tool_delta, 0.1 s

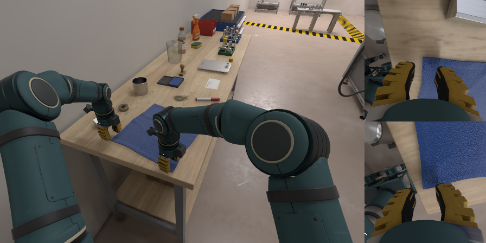R -44 558 435, 0 100 0, 50 0 87, 36. L -299 559 589, 0 100 0, 50 0 87, 36. Camera 1508, 0 64 76, 100 0 0

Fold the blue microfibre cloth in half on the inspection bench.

R500500509500500500498 L500500509500500500498
